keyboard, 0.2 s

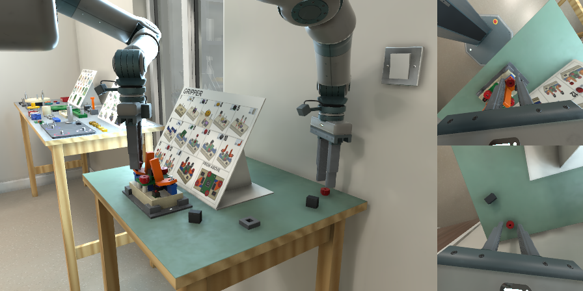R 287 324 864, 0 100 0, -20 0 98, 40. L -222 277 876, 0 100 -1, 1 1 100, 29. Base. Camera 367, 0 25 97, 100 0 0

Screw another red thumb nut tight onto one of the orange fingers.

L> q12
